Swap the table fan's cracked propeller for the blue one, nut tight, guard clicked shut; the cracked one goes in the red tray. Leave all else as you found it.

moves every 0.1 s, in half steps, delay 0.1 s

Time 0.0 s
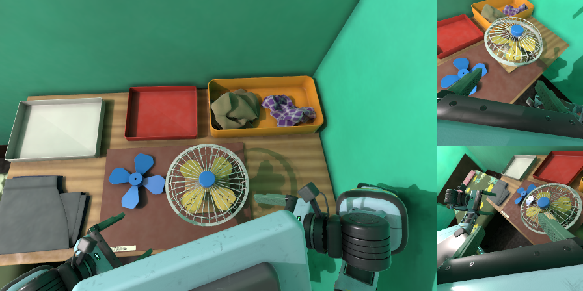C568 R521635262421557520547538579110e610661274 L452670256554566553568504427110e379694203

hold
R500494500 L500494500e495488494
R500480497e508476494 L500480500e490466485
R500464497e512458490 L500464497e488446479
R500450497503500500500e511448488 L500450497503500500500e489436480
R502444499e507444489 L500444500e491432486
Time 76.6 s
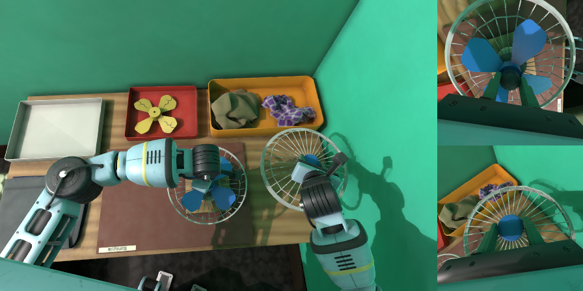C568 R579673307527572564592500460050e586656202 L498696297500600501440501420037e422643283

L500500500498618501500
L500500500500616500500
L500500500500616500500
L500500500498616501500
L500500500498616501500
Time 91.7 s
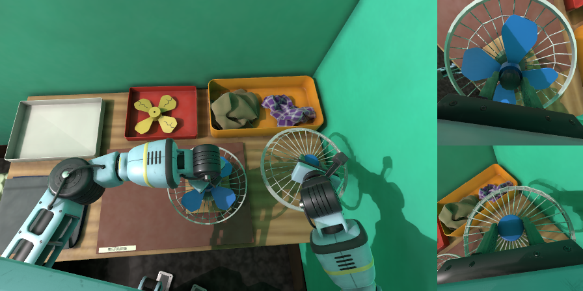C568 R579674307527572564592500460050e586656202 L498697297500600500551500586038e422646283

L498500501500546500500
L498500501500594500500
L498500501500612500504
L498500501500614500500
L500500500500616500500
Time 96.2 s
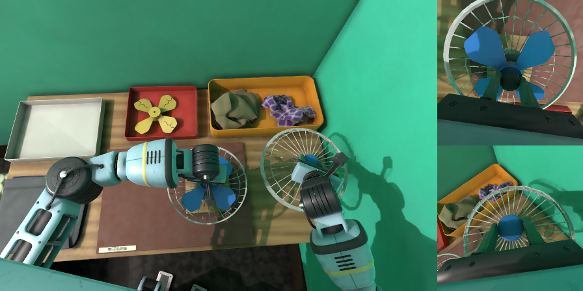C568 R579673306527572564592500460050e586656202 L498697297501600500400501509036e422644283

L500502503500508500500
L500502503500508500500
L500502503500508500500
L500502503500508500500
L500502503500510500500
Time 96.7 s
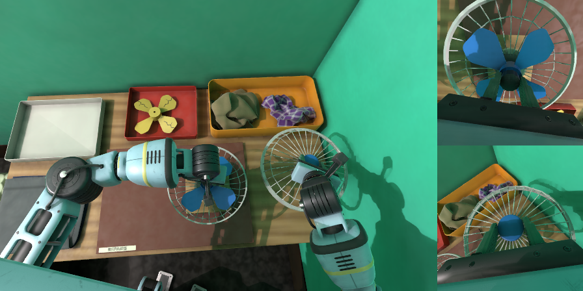C568 R579673306527572564592500460050e586656202 L498697297501600500401501514036e422644283

L500502503500510500500
L500502503500508500500
L500502503500508500500
L500500500500498500500
hold
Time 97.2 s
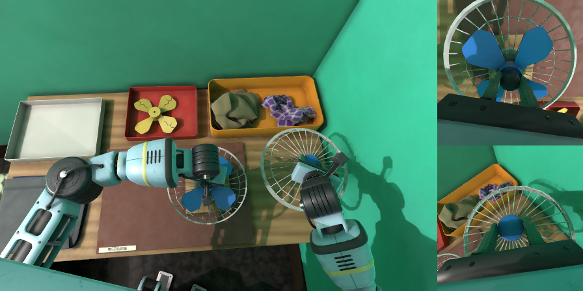C568 R579673307527572564592500460050e586656202 L498697297501600500402501518036e422644283

hold
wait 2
L500500500500498500520
hold
hold
L500496500
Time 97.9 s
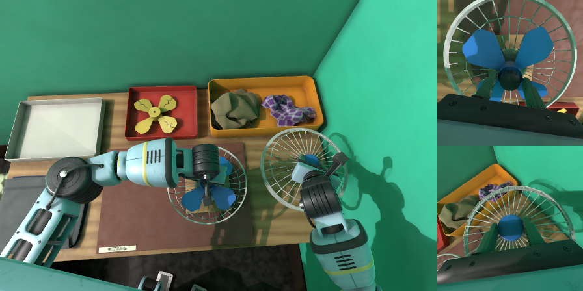C568 R579674307527572564592500460050e586656202 L498697297501600499401501517056e422644283

L500478500
R496500498 L500458500500500500505
R473500496500496500500 L496450501502494499500
R445500493500490500500 L487452506504484499510
R414500490500486500500 L467460517509456498500
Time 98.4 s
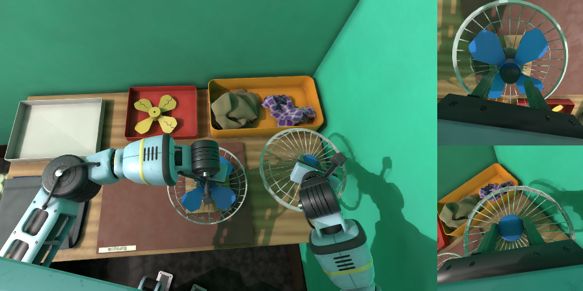C568 R577674306527572564592501461050e586656202 L498690297501600500401501515061e421640284

R393500487500482500500 L446468526513430494509
R379500485500478500500 L431474533518412488500
R376498485500476500500 L425478535520402484508
R376498485500474500500 L424480537519400479500
R378496484500474500500e472500536 L422480538518402475508
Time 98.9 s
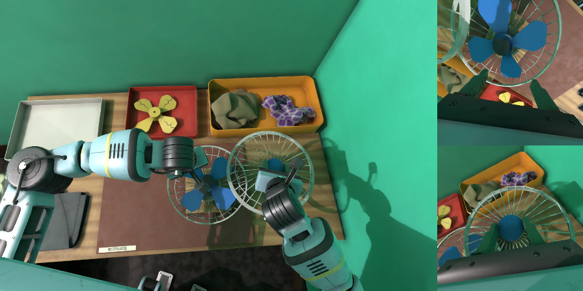C568 R544674303513572568598500481050e581659209 L481681305505598518419515443088e400635287

R376494485500474500500e469496541 L421480536516402469500
R376494485500474500500e463500543 L421480536515404465504
R380498482500476500500e459504544 L422482538514406460500
R388500483500478500500e457504543 L424480537514406457500
R413512489500482500500e464508532 L423480535513408453500
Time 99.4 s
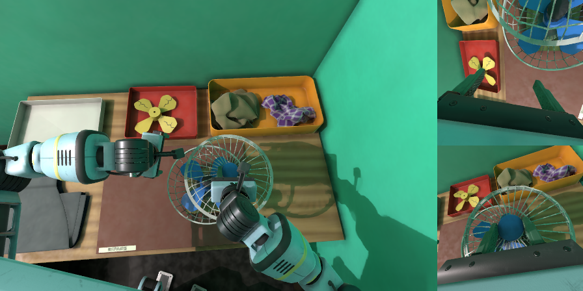C568 R511673299497572570600500504050e570659221 L459675316511591540503540408100e375636285

R442522493500488500500 L424478537512410449500
R471536496 L421478536508414444500
R490546498 L420478538509418441500
R500546500 L421480536507424442500
R503540500 L429482533505436449500e434508461
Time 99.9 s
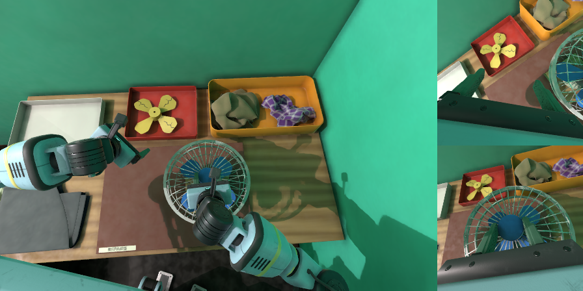C568 R500682298492572569599500512050e567665222 L437669326515579559584521450100e354642276

R502530499 L447486523504458463500
R502520499 L467490514503476479500
R500516500 L487496506501490492500
R500512500 L497500503
R500510500
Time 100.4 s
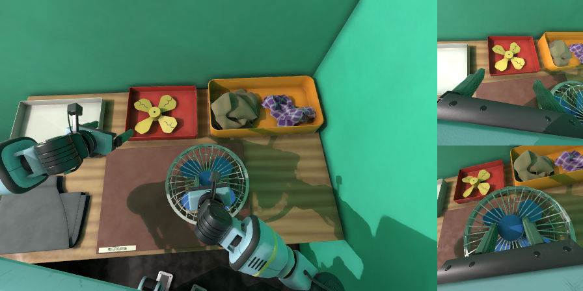C568 R500689298492572569599500512050e567668220 L427666330516574565597499476100e346642271

R500508497498500501500
hold
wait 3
R502506499
R502502499
R502500499
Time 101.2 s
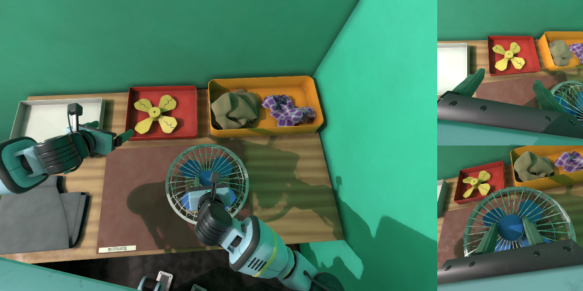C568 R500689298492571570599500512050e567668220 L427667331516574565597500476100e347642271

R500498497
hold
hold
hold
R502496499
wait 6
R502496499500500500522
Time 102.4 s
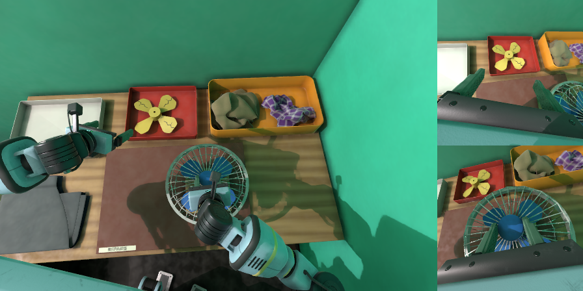C568 R500689298492572569599500512050e567668220 L427666331516574565597500476100e347642271

R502496499500498500500
hold
R499496498 L500500500
R500480487500502500500
R502458475500502500522
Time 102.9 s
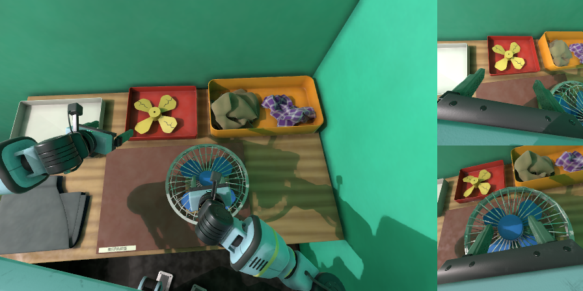C568 R500686297492572569599500512072e567667220 L427667331516574565597500476100e347642271

R505436465
R507422461500500500519
R507414461e514448504
R506414464
R504430473
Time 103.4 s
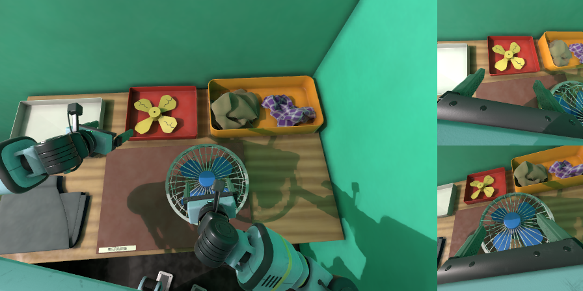C568 R501667288492571570599500512105e570658221 L427666331516574565597500476100e347642271

R503454482
R500478490
R500494497
R500500500
hold
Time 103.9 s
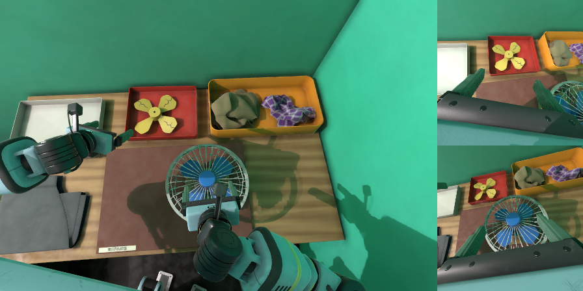C568 R501659284491572569599500512105e571652222 L427666331516574565597500476100e347642271

hold
hold
hold
hold
hold
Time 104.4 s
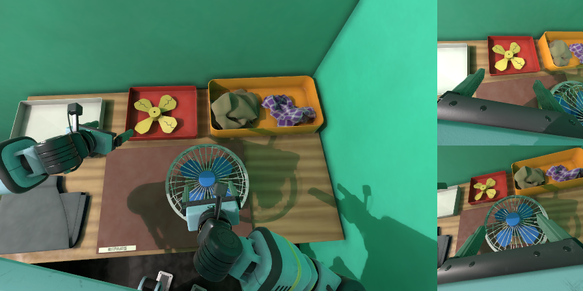C568 R501659284491572569599500512105e571652222 L427666331516574565597500476100e347642271

hold
hold
hold
hold
hold
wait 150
done
